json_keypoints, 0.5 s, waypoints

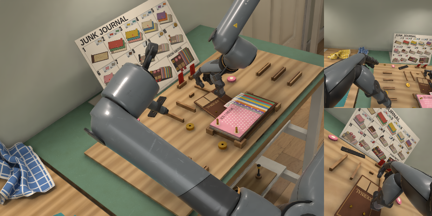R 539 -23 856, 11 -4 -99, 93 -36 11, 25, tips 17 18 108, 27 75 109, 6 44 75, -13 40 66. L 503 377 1087, -2 -61 -79, -98 -12 12, 96, tips 17 13 122, 29 -106 123, 6 -107 125, -18 -107 121. Base. Camera 58 865 1581, 49 -63 -61, -84 -52 -14
{"right": {"points": [526.4, -17.9, 974.7, 518.2, -14.9, 852.9, 560.1, -31.2, 858.1], "thumb": [17.2, 17.7, 107.5], "index": [26.5, 74.9, 109.1], "middle": [5.6, 43.9, 74.8], "ring": [-13.1, 40.3, 66.4]}, "left": {"points": [505.4, 449.6, 1182.2, 445.9, 369.4, 1094.0, 560.2, 383.8, 1080.1], "thumb": [16.9, 12.6, 122.0], "index": [29.1, -106.0, 123.5], "middle": [5.6, -106.9, 124.6], "ring": [-18.0, -107.0, 121.0]}, "base": [0.0, 0.0, 0.000]}

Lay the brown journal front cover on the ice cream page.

{"right": {"points": [543.0, -24.0, 951.8, 522.0, -11.8, 831.8, 563.0, -37.0, 831.8], "thumb": [17.2, 15.7, 107.5], "index": [26.5, 76.9, 109.1], "middle": [5.6, 43.9, 74.1], "ring": [-13.1, 40.2, 65.7]}, "left": {"points": [505.5, 449.5, 1182.3, 446.0, 369.3, 1094.0, 560.3, 383.7, 1080.1]}}
